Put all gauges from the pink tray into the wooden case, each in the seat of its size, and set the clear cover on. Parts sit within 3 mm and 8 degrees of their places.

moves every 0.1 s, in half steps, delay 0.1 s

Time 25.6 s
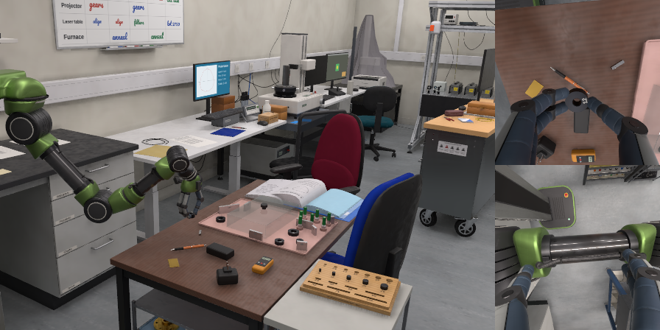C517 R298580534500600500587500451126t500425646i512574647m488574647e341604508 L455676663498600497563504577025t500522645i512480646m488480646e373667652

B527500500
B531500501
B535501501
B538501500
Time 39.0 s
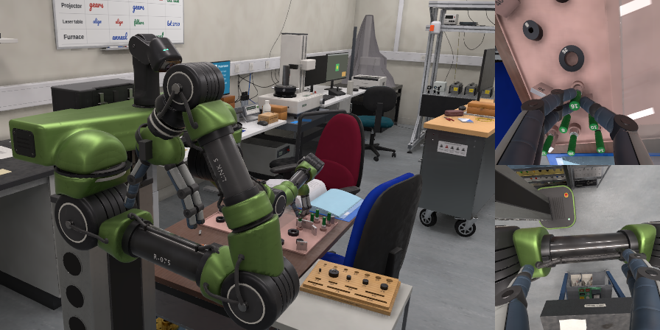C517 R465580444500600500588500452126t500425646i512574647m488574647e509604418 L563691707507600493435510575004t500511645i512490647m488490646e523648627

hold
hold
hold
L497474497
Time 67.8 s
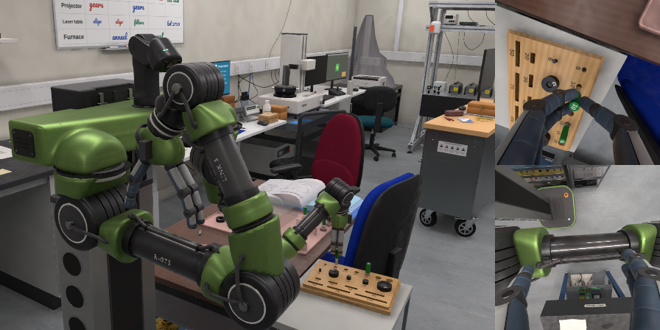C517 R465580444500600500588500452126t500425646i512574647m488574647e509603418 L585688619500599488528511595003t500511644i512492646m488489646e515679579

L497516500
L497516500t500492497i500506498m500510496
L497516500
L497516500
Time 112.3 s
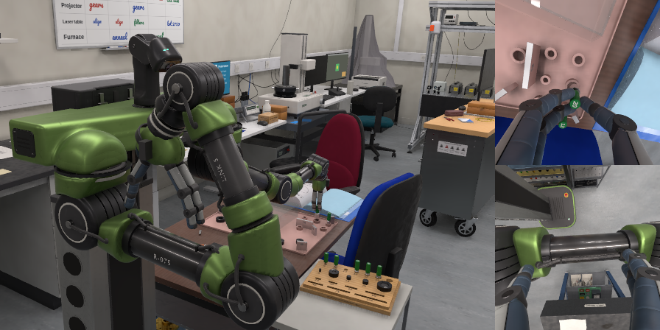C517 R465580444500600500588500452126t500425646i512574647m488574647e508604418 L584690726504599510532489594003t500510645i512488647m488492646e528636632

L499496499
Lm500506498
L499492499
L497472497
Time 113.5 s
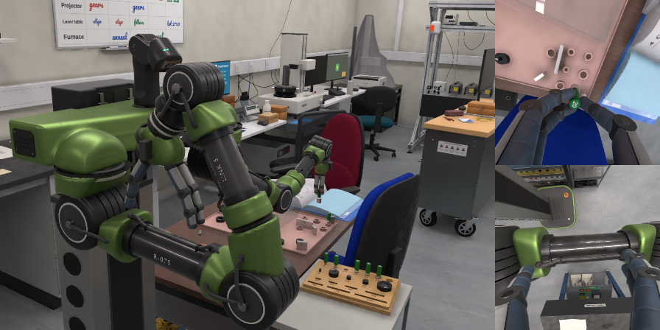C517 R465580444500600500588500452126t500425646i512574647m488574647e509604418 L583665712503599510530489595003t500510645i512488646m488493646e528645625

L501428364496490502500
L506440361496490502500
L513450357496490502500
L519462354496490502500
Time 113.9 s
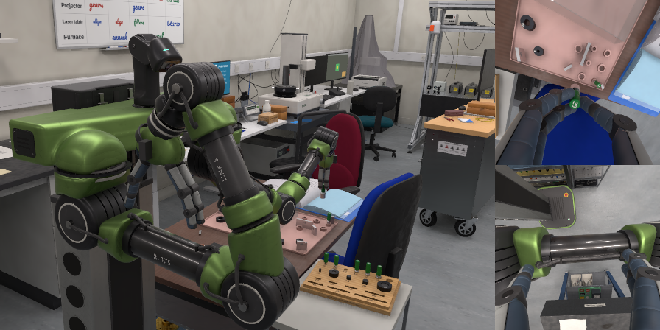C517 R465580444500600500588500452126t500425646i512574647m488574647e509604418 L584653691503600509525490596003t500510645i512488646m488493646e532651617

L526470352496490502500
L531482352496490502500
L539488353496490502500
L544496355496488502500
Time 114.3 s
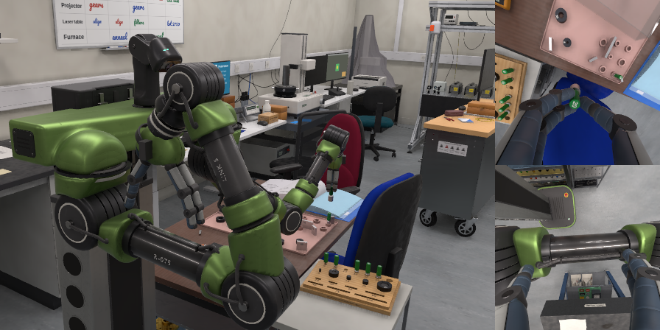C517 R465580444500600500588500452126t500425646i512574647m488574647e509604418 L589649668502600508520492598003t500510645i512488646m488493646e536655606

L550500358496488502500
L556508361496490502500
L560514362496490502500
L563522365496490502500
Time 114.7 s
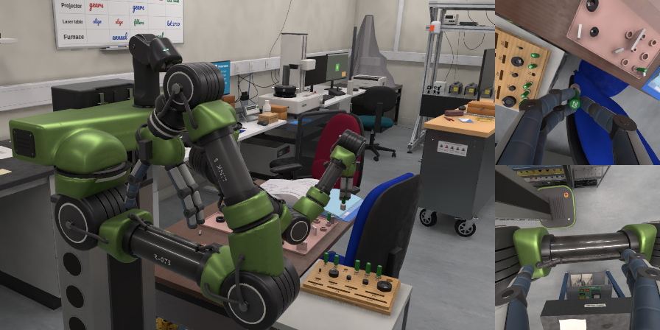C517 R465580444500600500588500452126t500425646i512574647m488574647e509603418 L597650646501600506514493599003t500510645i512488646m488493646e542657595

L565530369496490502500
L568538374497492500500
L569546379497492500500t500492497i500511495m500505498
L571556383499492501500
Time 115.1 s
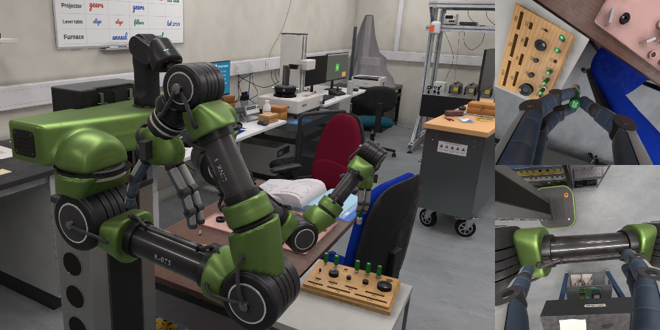C517 R465580444500600500588500452126t500425646i512574647m488574647e509603418 L608655626500600505509495599003t500510645i512488646m488493646e546658584

L570566387499492501500
L566578394497494500500
L562590404499494499500
L551600422
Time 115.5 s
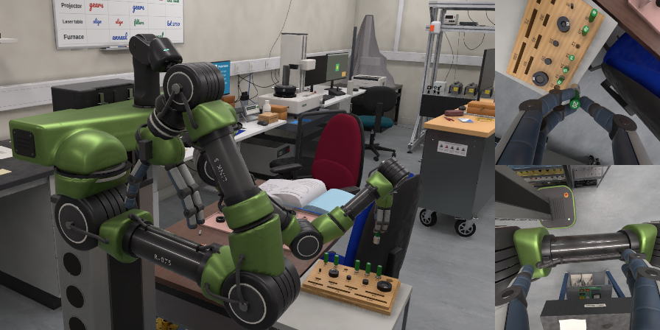C517 R465580444500600500588500452126t500425646i512574647m488574647e509603418 L619666609499600504505496600003t500510645i512488646m488493646e548658575

L540604436499496499500
L525596458
L513580474
L504552490
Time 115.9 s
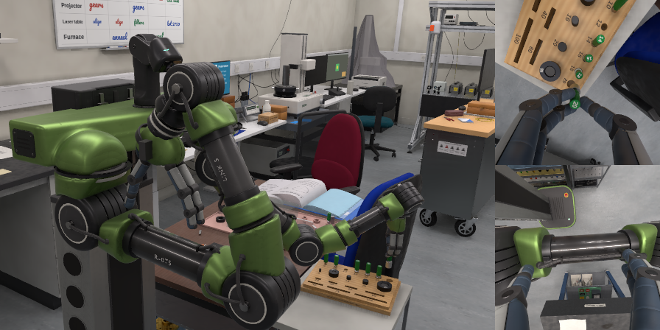C517 R465580444500600500588500452126t500425646i512574647m488574647e509603418 L626684599499600503503497600003t500510645i512488646m488493646e547660570

hold
hold
hold
hold
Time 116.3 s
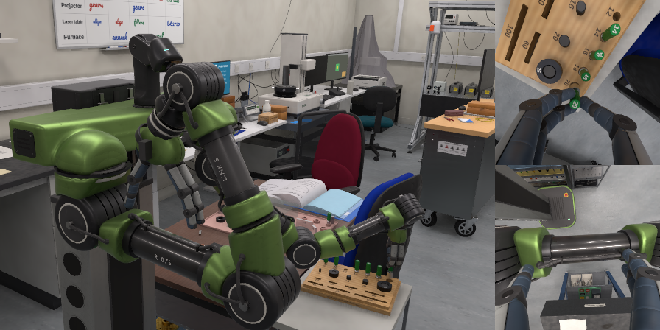C517 R465580444500600500588500452126t500425646i512574647m488574647e509603418 L627687598499600503503497600003t500510645i512488646m488493646e546661570

hold
L499504499500500497500
L497510497500500494500
L497514497
L499514499
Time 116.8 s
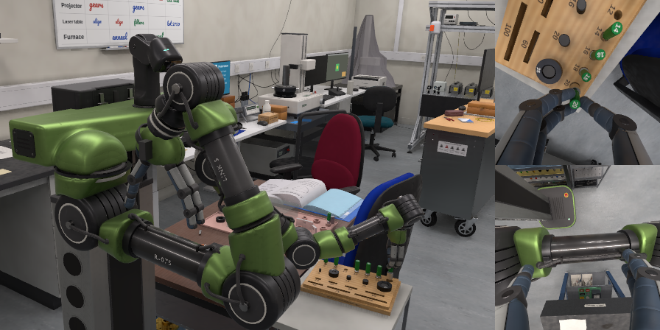C517 R465580444500600500588500452126t500425646i512574647m488574647e509603418 L627689598500600503503497600003t500510645i512488646m488493646e544662570

L497514500
L497516500
L497518500
L497518500
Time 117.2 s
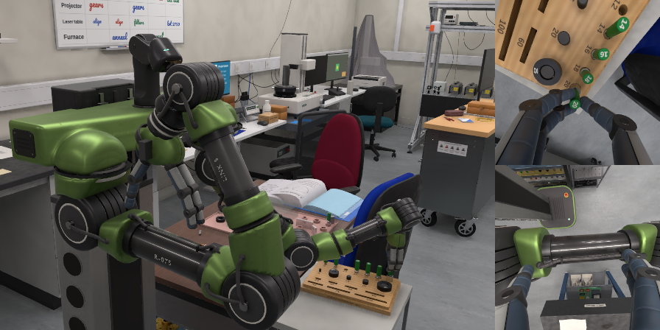C517 R465580444500600500588500452126t500425646i512574647m488574647e509603418 L627692598501600503503497600003t500510645i512488646m488493646e544663570

hold
hold
hold
hold
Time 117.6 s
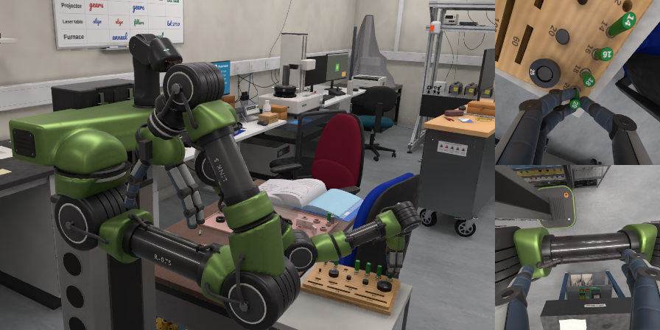C517 R465580444500600500588500452126t500425646i512574647m488574647e509603418 L627694598501600503503497600003t500510645i512488646m488493646e543664570

Lt500494498i500508497m500503499
Lt500498499i500503499m500501500
Lt500501500i500499500m500499500
Lt500502500i500498500m500498500
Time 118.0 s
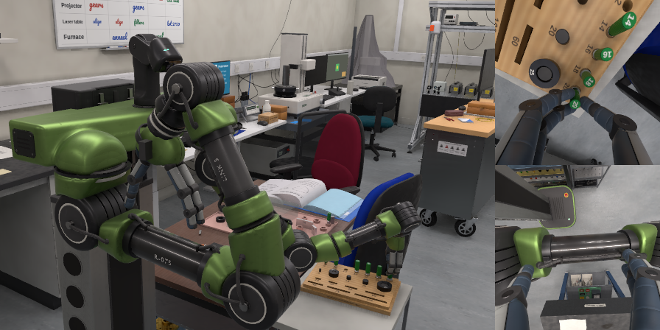C517 R465580444500600500588500452126t500425646i512574647m488574647e509603418 L627694598501600503503497600005t500512645i512487647m488492647e543664570

Lt500503500i500497500m500496500
Lt500504500i500496500m500495500
Lt500506500i500494500m500490500
Li500496500m500493500
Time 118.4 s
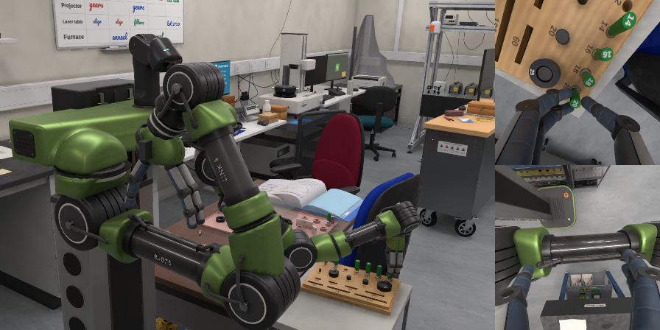C517 R465580444500600500588500452126t500425646i512574647m488574647e509603418 L627694598501600503503497600014t500516645i512483647m488486647e543663570

Li500499500
Li500501500
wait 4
L497494500
L497474500
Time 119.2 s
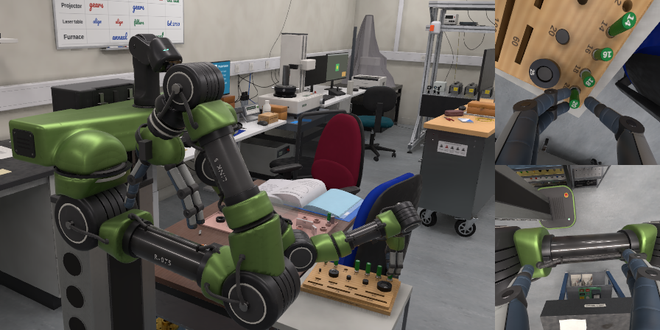C517 R465580444500600500588500452126t500425646i512574647m488574647e509603418 L627693598501600503503497600020t500519645i512482647m488482647e543663570

L496446502
L497412506
L495386512t500503500i500497500m500497500
L492368523500502500500
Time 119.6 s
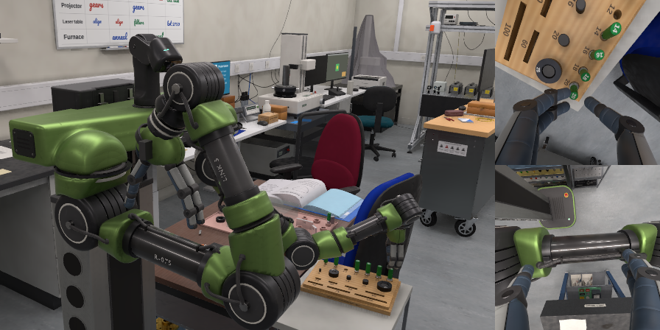C517 R465580444500600500588500452126t500425646i512574647m488574647e509603418 L626680599502600503503497600022t500520645i512481647m488481647e546661571

L488360533
L485358546501504501500
L482362557503506500500
L480366569504508498500
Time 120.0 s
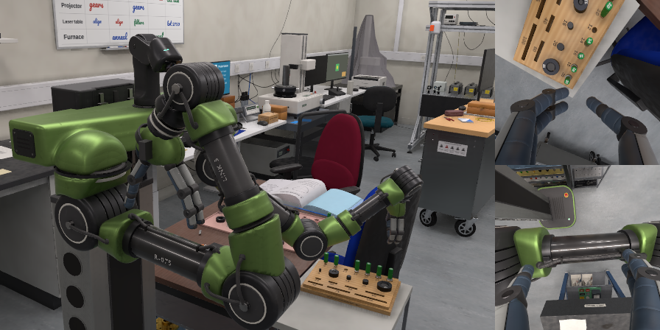C517 R465580444500600500588500452126t500425646i512574647m488574647e509603418 L625659607502600504505496600025t500522645i512479647m488479647e552654574

L476374579504510498500
L474382590504510498500
L471390599503510500500
L469400610501510501500
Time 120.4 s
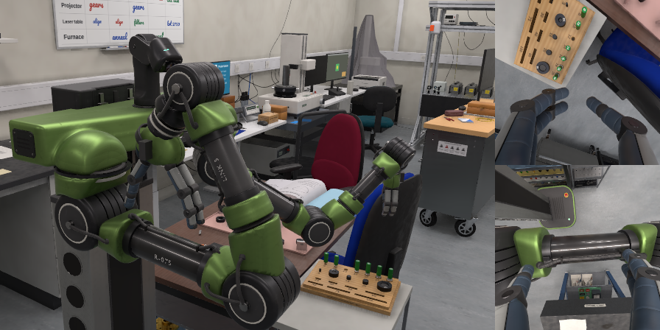C517 R465580444500600500588500452126t500425646i512574647m488574647e509603418 L621642619503600505510494599026t500522645i512479647m488479647e557646583

L467410617500510503500
L465424626500510503500
L462436632501512501500
L462452637503512500500
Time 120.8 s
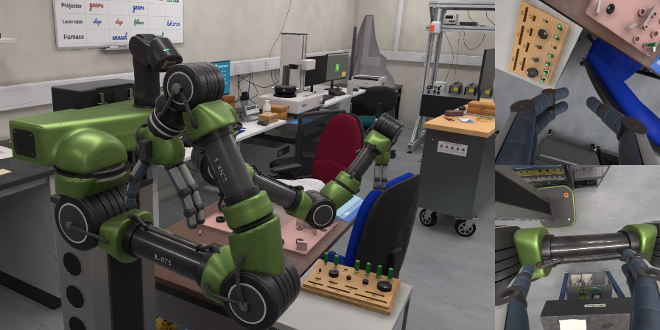C517 R465580444500600500588500452126t500425646i512574647m488574647e509603418 L617630638501600505516495599026t500522645i512479647m488479647e558637595

L461466641504514498500
L460482643504514498500
L460496643504514498500
L460510643504512498500
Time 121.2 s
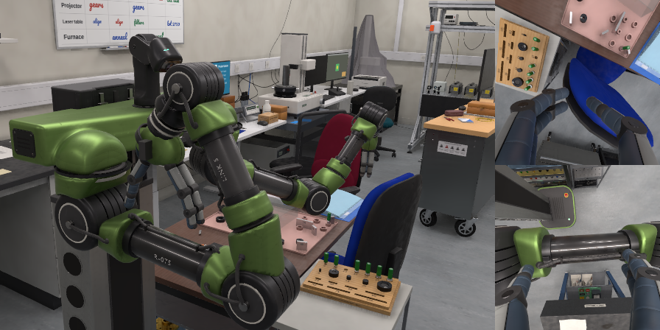C517 R465580444500600500588500452126t500425646i512574647m488574647e509603418 L611626661502600507523493597026t500522645i512479647m488479647e554633608

L461522641503512497500
L461538639503512497500
L462550634503514497500
L464564627504512498500
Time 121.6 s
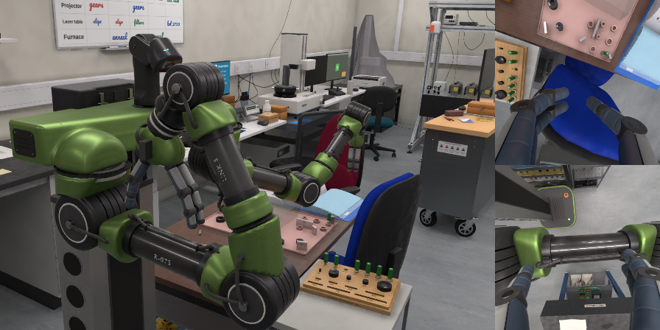C517 R465580444500600500588500452126t500425646i512574647m488574647e509603418 L605631683503600507530492595026t500522645i512479647m488479647e547631619

L466576622504512498500
L469590613504510498500
L471600604504510498500
L474612593501510499500
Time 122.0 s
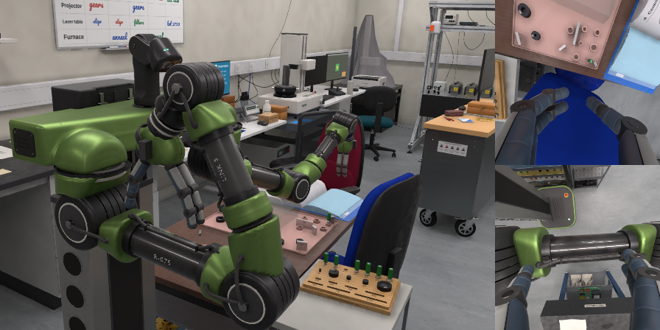C517 R465580444500600500588500452126t500425646i512574647m488574647e509604418 L600644701503600509536491593026t500522645i512479647m488479647e540632625

L478622583501508499500
L480630569501508499500
L482636557
L486636542503504497500
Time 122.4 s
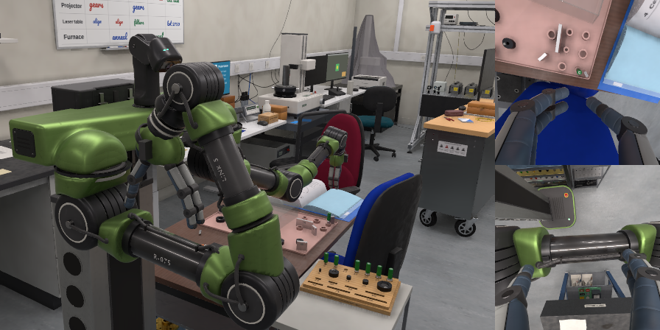C517 R465580444500600500588500452126t500425646i512574647m488574647e508604418 L597664714503600508540491591026t500522645i512479647m488479647e535633629

L490630529
L493612516
L496590507
L496558502
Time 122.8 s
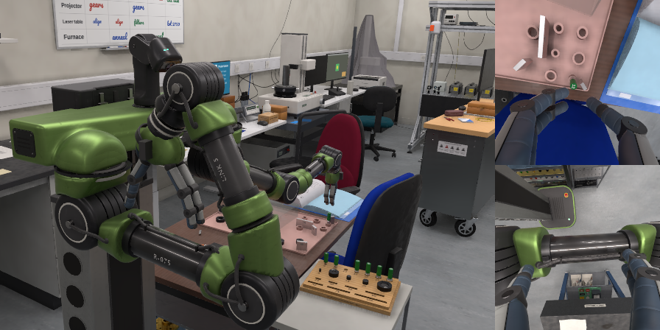C517 R465580444500600500588500452126t500425646i512574647m488574647e508604418 L596684718504600509540490591026t500522645i512479647m488479647e533635629

L497530500
hold
hold
hold
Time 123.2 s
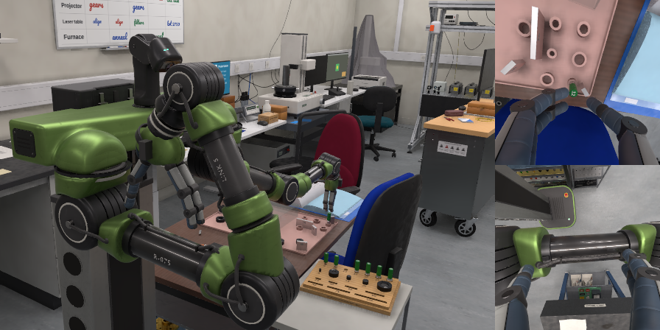C517 R465580444500600500588500452126t500425646i512574647m488574647e508604418 L596687718504599509540490591026t500522645i512479647m488479647e533636629

L497498497500502500500
hold
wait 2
L497518500
L497536500
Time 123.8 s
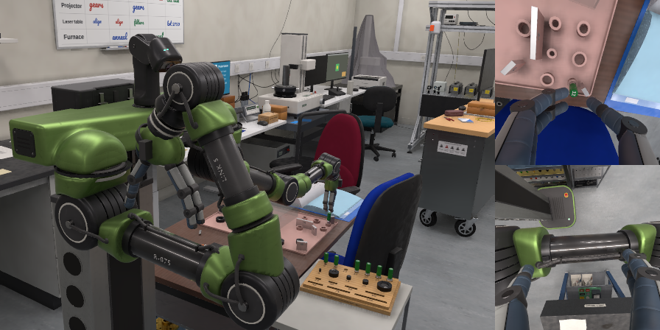C517 R465580444500600500588500452126t500425646i512574647m488574647e509604418 L596688718504599509541490591026t500522645i512479647m488479647e533636629

L497546500
L497540500
L496526499
hold
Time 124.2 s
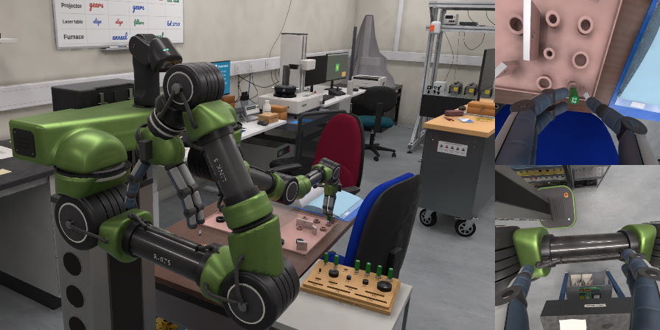C517 R465580444500600500588500452126t500425646i512574647m488574647e509604418 L596694718504599509541490591026t500522645i512479647m488479647e533635629

hold
Lt500496500i500504500m500504500
Li500505500m500505500
Lt500496500i500505500m500505500
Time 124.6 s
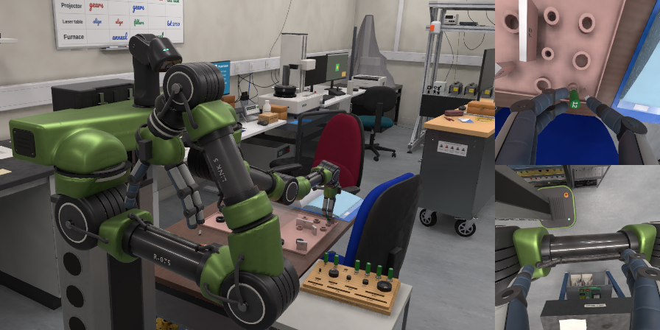C517 R465580444500600500588500452126t500425646i512574647m488574647e509604418 L596695718504599509541490591020t500519645i512482647m488482647e533636629

Lt500496500i500505500m500505500
Lt500496500i500505500m500505500
Lt500496500i500505500m500505500
Lt500496500i500505500m500505500
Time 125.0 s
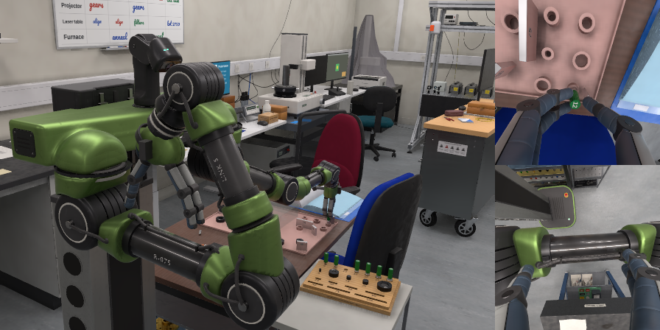C517 R465580444500600500588500452126t500425646i512574647m488574647e509604418 L596695718504599509541490591010t500514645i512487647m488487647e533636629

Lt500496500i500505500m500505500
Lt500501500i500501500m500503500
L499494499t500496498i500503498m500503498
L499490499t500492496i500506497m500505497
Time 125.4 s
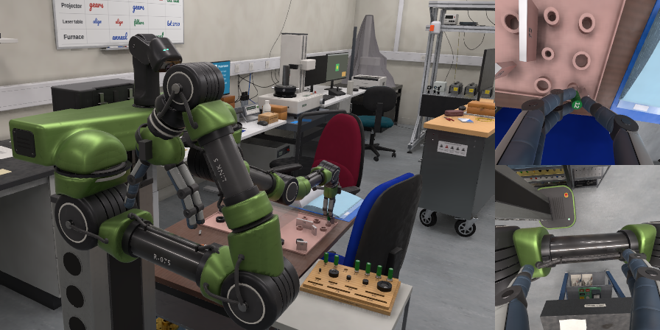C517 R465580444500600500588500452126t500425646i512574647m488574647e508604418 L596695718504599509541490591007t500514646i512489647m488490647e533636629

L499484499t500488495i500508496m500507496
L497476500t500490496i500507497
L497472500m500508497
L496470499t500492497
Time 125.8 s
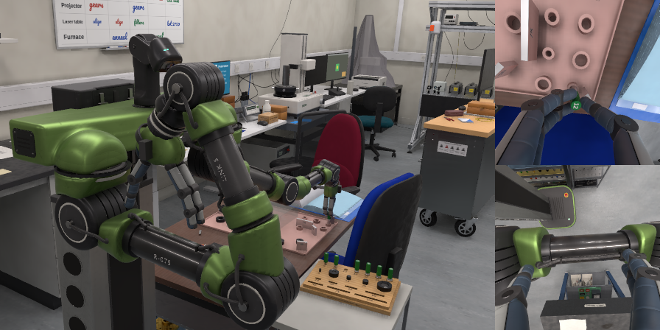C517 R465580444500600500588500452126t500425646i512574647m488574647e509604418 L596693718504599509541490590004t500511644i512491646m488490646e533636629

L497476497
hold
hold
hold
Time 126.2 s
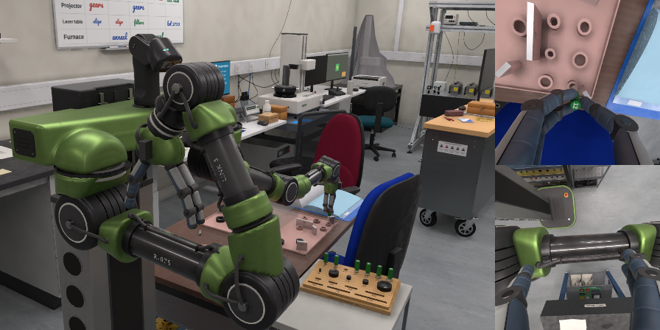C517 R465580444500600500588500452126t500425646i512574647m488574647e509604418 L596690718504599509541490591004t500511644i512491646m488490646e533636629

L497496500
hold
L497492500
L496472496500498500500
L493448490
L486420471500496500500
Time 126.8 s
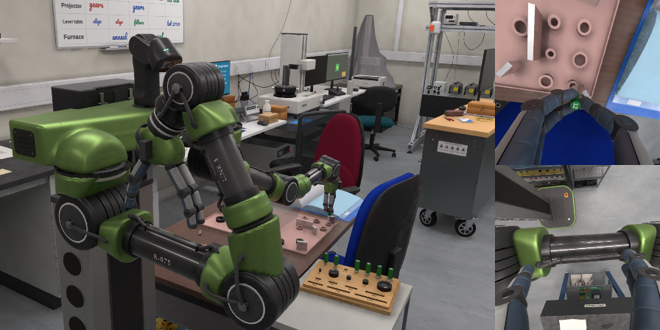C517 R465580444500600500588500452126t500425646i512574647m488574647e509604418 L596688718504599509541490591004t500511644i512491646m488490646e533637628

L477402448500496500500
L467400421500492500500
L461404398497490500500
L460420378497488500500
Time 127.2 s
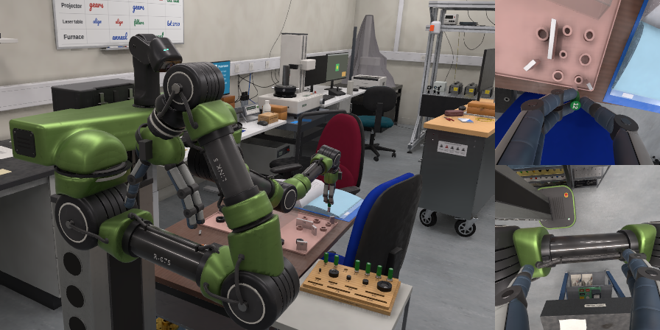C517 R465580444500600500588500452126t500425646i512574647m488574647e508604418 L593674710504599510538489592004t500511644i512491646m488490646e531646623

L460434367496488502500
L464452357496488502500
L469464351496486502500
L476478347494486500500
